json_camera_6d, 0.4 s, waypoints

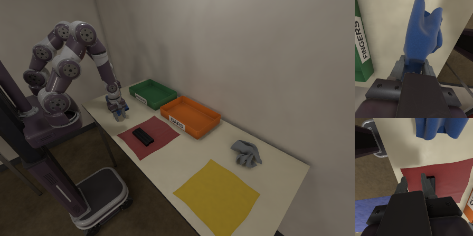R -358 -3 1055, 2 77 63, 72 -45 53, 38. L -439 -143 1208, 3 79 62, -73 44 -52, 47. Base. Camera 760, -3 -78 -62
{"right": {"position": [-0.358, -0.003, 1.055], "rotation": [-0.689, -0.448, 0.570, 0.725, -0.446, 0.526], "gripper": 0.038}, "left": {"position": [-0.439, -0.143, 1.208], "rotation": [0.685, 0.434, -0.586, -0.728, 0.442, -0.524], "gripper": 0.047}, "base": [0.000, 0.000, 0.000]}

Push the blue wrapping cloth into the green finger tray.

{"right": {"position": [-0.357, -0.003, 1.055], "rotation": [-0.689, -0.448, 0.570, 0.725, -0.445, 0.526], "gripper": 0.038}, "left": {"position": [-0.445, -0.183, 1.221], "rotation": [0.686, 0.435, -0.583, -0.727, 0.442, -0.525], "gripper": 0.041}, "base": [0.000, 0.000, 0.000]}
